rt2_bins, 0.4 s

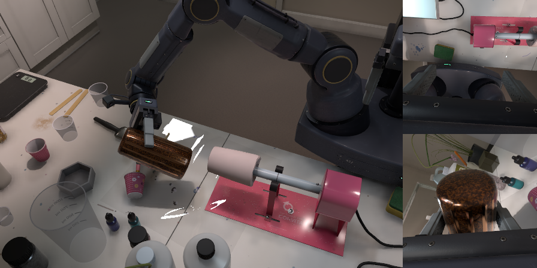R 422 -528 154, 82 55 -17, 11 -44 -89, 71. L 305 -47 371, 0 0 -100, 0 -100 0, 110. Camera 793 -148 751, -58 -34 -74, -44 89 -7

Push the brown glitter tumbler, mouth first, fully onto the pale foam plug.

0 113 127 120 168 161 105 113 128 128 128 128 128 128 0
